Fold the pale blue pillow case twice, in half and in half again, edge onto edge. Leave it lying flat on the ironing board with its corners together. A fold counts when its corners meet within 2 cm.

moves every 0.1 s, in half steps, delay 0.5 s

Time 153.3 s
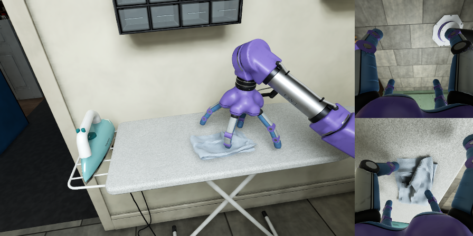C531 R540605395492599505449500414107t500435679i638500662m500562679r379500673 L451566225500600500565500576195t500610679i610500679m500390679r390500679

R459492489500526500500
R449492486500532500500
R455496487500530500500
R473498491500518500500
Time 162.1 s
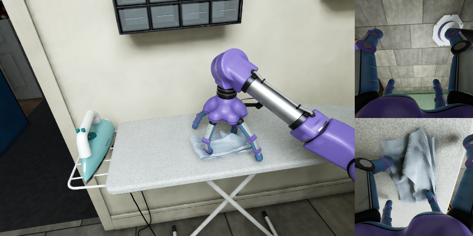C531 R530611393496600504429500430124t500419679i638500662m500563679r379500673 L451566225500600500565500576195t500610679i610500679m500390679r390500679

hold
Rt500491501
hold
Rt500491501
Rt500491500
Rt500491500
Rt500490500
Rt500491500
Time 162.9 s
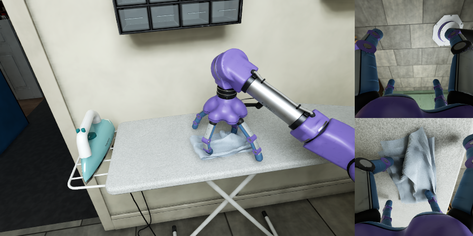C531 R530611393496600504429500430127t500416679i638500662m500563679r379500673 L451566225500600500565500576195t500610679i610500679m500390679r390500679

Rt500490499
Rt500490499
Rt500490499
Rt500492499
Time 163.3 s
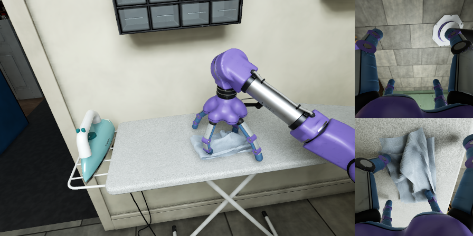C531 R530611393497600504429501430134t500408680i638500662m500562679r379500673 L451566225500600500565500576195t500610679i610500679m500390679r390500679

hold
Rt500498499
hold
R501500498
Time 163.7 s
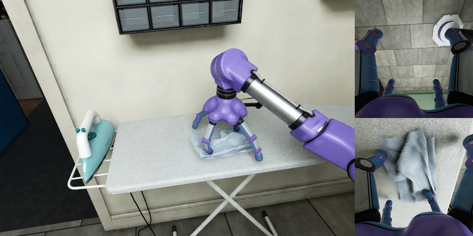C531 R530611393497600504429501430145t500397680i638500662m500562679r379500673 L451566225500600500565500576195t500610679i610500679m500390679r390500679

R501496498t500501500
R500488500502500501500
R500476500505502504500
R502468501506502505500
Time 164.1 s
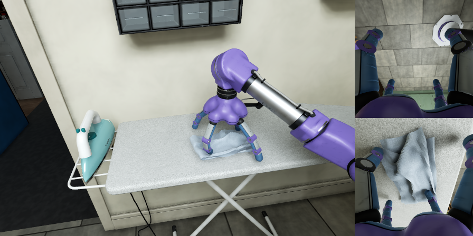C531 R530611393496600504429500430152t500391679i638500662m500562678r379500673 L451566225500600500565500576195t500610679i610500679m500390679r390500679

R500462500
R499470502
R499484502500502500500
R502498501
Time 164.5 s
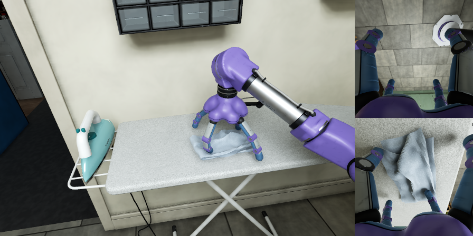C531 R530609393495600505428500430151t500392679i638500662m500562679r379500673 L451566225500600500565500576195t500610679i610500679m500390679r390500679

hold
R500500500
R503498508500508500500
R506498520500518500500
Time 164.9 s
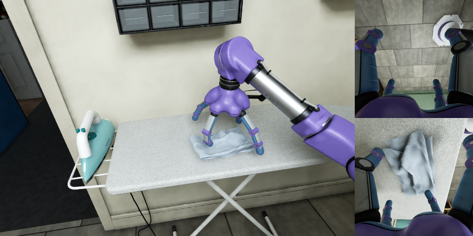C531 R530603393493600507428500431151t500392679i638500662m500562679r379500673 L451566225500600500565500576195t500610679i610500679m500390679r390500679

R508498529500526500500
R510498529500528500500
R510498529498528499500
R512498530498528499500
R512500530500530500500
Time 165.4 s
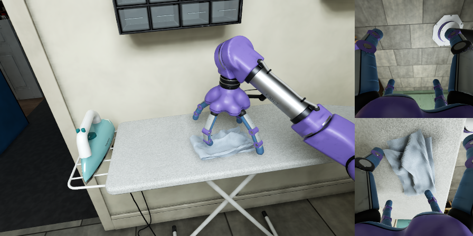C531 R530603394494600507425500434151t500392679i638500662m500562679r379500673 L451566225500600500565500576195t500610679i610500679m500390679r390500679

R512498530500530500500
R510500529500528500500
R509500531500528500500
R507500521500520500500
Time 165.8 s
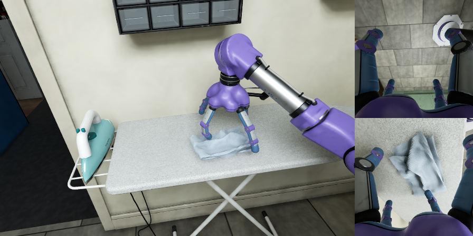C531 R532602401496600507413500451151t500392679i638500662m500562679r379500673 L451566225500600500565500576195t500610679i610500679m500390679r390500679

hold
R500500500500502500500
hold
hold
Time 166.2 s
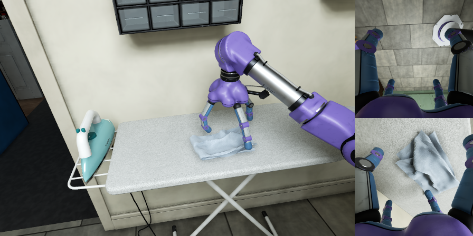C531 R535603407498600508404500471151t500392679i638500662m500562679r379500673 L451566225500600500565500576195t500610679i610500679m500390679r390500679

Rt500513501m500519500
Rt500534507
Rt500534506m500519500
Rt500533502m500513500
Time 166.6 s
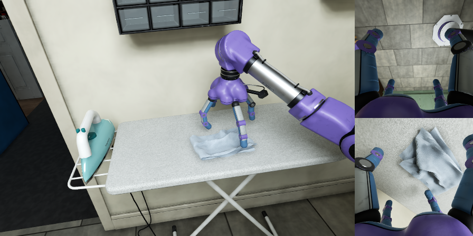C531 R536602409498600508403500478151t500392679i638500662m500562679r379500673 L451566225500600500565500576195t500610679i610500679m500390679r390500679

Rt500526498m500508500
Rt500520497
Rt500516496
hold
